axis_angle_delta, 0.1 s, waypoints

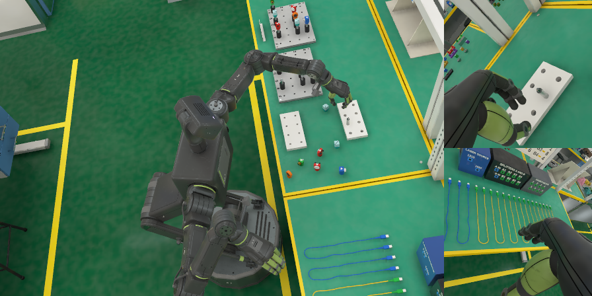R 318 -402 331, 0 0 -100, 94 -34 0, 96, tips 15 -12 123, 21 106 124, 4 106 125, -13 107 122, -28 104 102. L 541 380 111, -1 0 -100, -99 15 1, 25, tips 15 -26 125, 24 -67 126, 6 -67 125, -10 -40 66, -21 -39 59. Camera 519 -871 1750, -24 51 -83, 97 15 -19

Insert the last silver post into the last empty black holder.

right position: 0.0 0.0 0.0; rotation: 0.59 -0.75 0.29 0.1
left position: 1.9 -1.8 -0.5; rotation: 0.17 -0.83 -0.53 0.7; gripper: 2.6; thumb: 0.0 0.0 0.0; index: 0.0 -0.1 0.0; middle: 0.0 -0.1 0.0; ring: 0.0 0.1 -0.1; little: 0.0 0.0 0.0
